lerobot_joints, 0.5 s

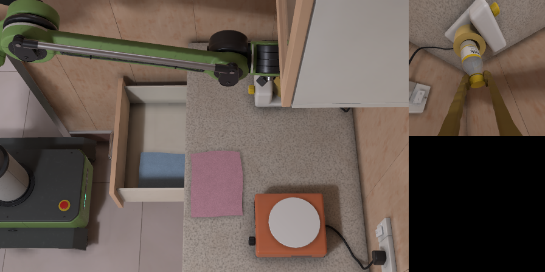R joints 1 60 103 35 73 110, 1090 113 574, 30 54 -79, -89 46 -2, 32. Torso joints 286. Camera 915 -722 1923, -4 40 -92, 100 1 -4
{"j1.pos": 1.4, "j2.pos": 59.7, "j3.pos": 103.2, "j4.pos": 34.8, "j5.pos": 73.5, "j6.pos": 110.4, "grip.pos": 33, "t1.pos": 286.0}

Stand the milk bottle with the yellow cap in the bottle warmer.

{"j1.pos": 1.6, "j2.pos": 57.8, "j3.pos": 104.3, "j4.pos": 35.3, "j5.pos": 73.9, "j6.pos": 110.0, "grip.pos": 0, "t1.pos": 285.3}
